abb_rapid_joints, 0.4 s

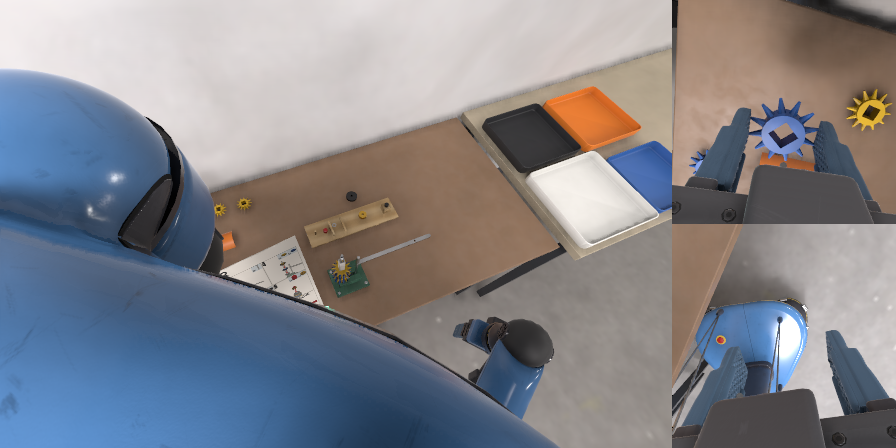R joints 0 -23 131 0 -101 -2, 315 -212 998, 13 1 -99, 5 -100 0, 70. L joints 75 35 38 1 -68 -18, 232 747 881, 4 7 -100, 84 -55 0, 56. Torso joints 840. Base. Camera 84 33 1746, 39 23 -89, 51 -86 0
T_ROB_R: MoveAbsJ [-0.4,-23.1,131.1,0.3,-100.6,-2.5], vmax, fine, tool0;
T_ROB_R: g_MoveTo 69.6;
T_ROB_L: MoveAbsJ [74.6,35.4,37.8,1.4,-68.5,-18.3], vmax, fine, tool0;
T_ROB_L: g_MoveTo 55.6;
Set_torso [840.4];
Set_base [0.0,0.0,0.0];

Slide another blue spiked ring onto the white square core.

T_ROB_L: MoveAbsJ [69.8,23.7,65.3,1.5,-83.6,-17.0], vmax, fine, tool0;
T_ROB_L: g_MoveTo 50.0;
